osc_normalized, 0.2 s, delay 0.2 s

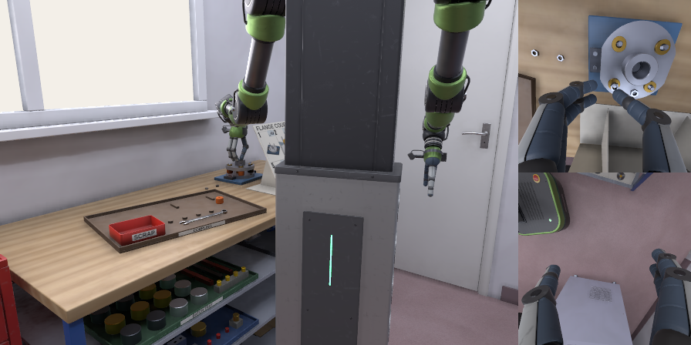R 600 -220 45, 0 0 -100, 100 0 0, 126, tips 0 -75 146, 12 74 147, -12 74 147. L 595 548 113, 0 2 -100, 95 -30 -1, 22, tips 0 20 146, 12 -19 147, -12 -18 147. Base. Camera -929 -129 436, 91 35 -23, 35 -94 -1

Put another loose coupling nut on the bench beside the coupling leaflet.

[0.000, 0.000, 0.000, 0.000, 0.000, 0.000, -1.00, 0.000, 0.000, 0.000, 0.000, 0.000, 0.000, 0.000, 0.000, 0.000, 0.001, -0.004, 0.000, 0.000, 0.000, 0.000, 0.66, 0.000, 0.000, 0.000, 0.000, 0.000, 0.000, 0.000, 0.000, 0.000, 0.000, 0.000, 0.000]
